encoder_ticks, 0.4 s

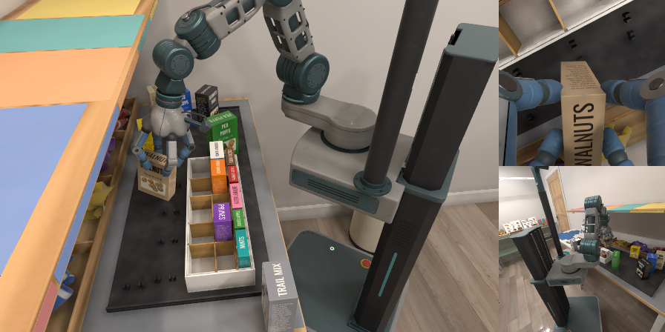R joints 4 -72 18 104 2 43 7, 403 395 167, 12 22 -97, 50 83 25, 53, tips 0 -37 156, 36 0 157, 0 36 157, -37 0 157. Torso joints 591. Base. Camera -158 868 704, 42 -66 -62, -85 -53 -1
2098,1227,2257,3226,2071,2542,2132,53,0,-37,156,36,0,157,0,36,157,-37,0,157,591,0,0,2048

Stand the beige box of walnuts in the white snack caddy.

2083,1221,2214,3200,2022,2661,1819,38,0,-25,153,17,0,150,0,16,149,-17,0,149,591,0,0,2048
